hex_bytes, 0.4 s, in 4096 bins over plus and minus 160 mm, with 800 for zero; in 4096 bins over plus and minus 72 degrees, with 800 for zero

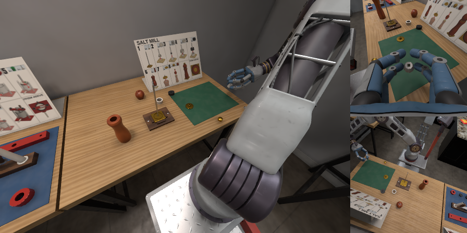R 305 364 561, -88 46 -8, -6 6 100, 7, tips 18 -12 145, 18 10 144, -18 20 147, -18 -19 146. Camera 483, 0 76 65, 100 0 0

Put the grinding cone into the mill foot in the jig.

A9274F8D78437E37CCF21800800800800800800800800800800800800
